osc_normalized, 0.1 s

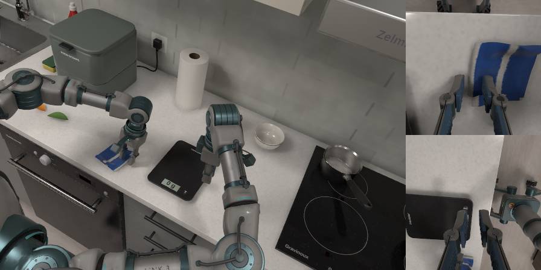R 472 -354 184, -1 0 -100, -99 -12 1, 16. L 501 -51 27, -12 14 -98, 5 99 14, 26. Base. Camera -93 -518 931, 66 24 -71, 46 -88 14

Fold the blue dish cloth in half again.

[0.000, 0.000, 0.000, 0.000, 0.000, 0.000, 0.66, -0.005, -0.004, -0.021, -0.004, -0.022, 0.004, 0.37, 0.000, 0.000, 0.000]
